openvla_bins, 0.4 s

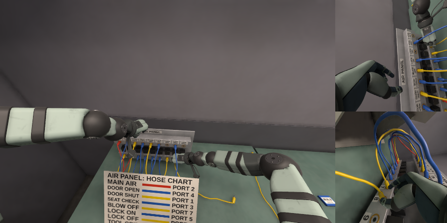R 51 319 716, -9 46 88, -99 -14 -3, 17, tips 13 19 104, 12 60 105, 5 36 62, -8 34 55. L -131 105 528, -28 50 82, -71 47 -53, 17, tips 12 -19 105, 13 -60 105, 5 -36 62, -8 -34 55. Base. Camera 1592, 0 -82 -58

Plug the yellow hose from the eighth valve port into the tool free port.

152 128 117 112 132 138 53 128 128 128 128 128 128 128 128 128 128 128 128 128 128 128 128 128 128 55 128 128 128 128 128 128 128 128 128 128 128 128 128 128 128
